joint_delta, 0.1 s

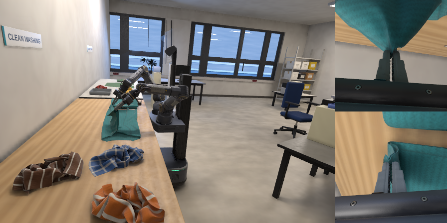R joints -28 39 18 89 -61 56 -17, 531 51 878, 55 0 -84, -84 0 -55, 3. L joints -74 -37 -76 92 -64 46 10, 484 539 961, 75 16 -64, -21 98 0, 3. Torso joints 339. Base. Camera 420 1810 1318, -22 -94 -28, -98 21 7

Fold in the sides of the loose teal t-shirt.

R490512501486500507504503 L493493494483504506483497 B499492500
